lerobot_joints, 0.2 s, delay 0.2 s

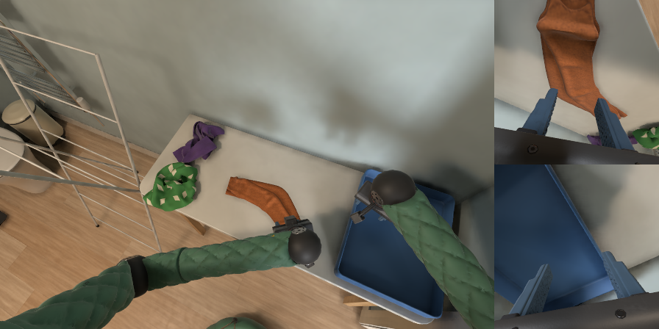R joints 41 41 -55 107 46 -94 69, 735 -209 184, 16 -5 -99, 30 95 0, 66. L joints 19 15 -54 110 -9 -109 86, 614 7 103, 42 33 -84, -61 79 1, 49. Torso joints 932. Base. Camera 368 -44 953, 41 27 -87, 43 -90 -8
{"right_j1.pos": 40.8, "right_j2.pos": 41.0, "right_j3.pos": -55.5, "right_j4.pos": 107.1, "right_j5.pos": 46.5, "right_j6.pos": -93.8, "right_j7.pos": 69.3, "right_grip.pos": 60, "left_j1.pos": 18.8, "left_j2.pos": 14.8, "left_j3.pos": -54.4, "left_j4.pos": 109.6, "left_j5.pos": -9.4, "left_j6.pos": -108.9, "left_j7.pos": 86.3, "left_grip.pos": 44, "t1.pos": 932.1, "forward.pos": 0.0, "left.pos": 0.0, "turn_left.pos": 0.0}

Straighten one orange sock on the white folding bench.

{"right_j1.pos": 41.1, "right_j2.pos": 41.0, "right_j3.pos": -55.6, "right_j4.pos": 106.2, "right_j5.pos": 46.6, "right_j6.pos": -93.1, "right_j7.pos": 67.5, "right_grip.pos": 60, "left_j1.pos": 18.6, "left_j2.pos": 12.8, "left_j3.pos": -56.0, "left_j4.pos": 106.9, "left_j5.pos": -13.2, "left_j6.pos": -109.5, "left_j7.pos": 89.0, "left_grip.pos": 44, "t1.pos": 932.2, "forward.pos": -0.1, "left.pos": 0.1, "turn_left.pos": 0.0}
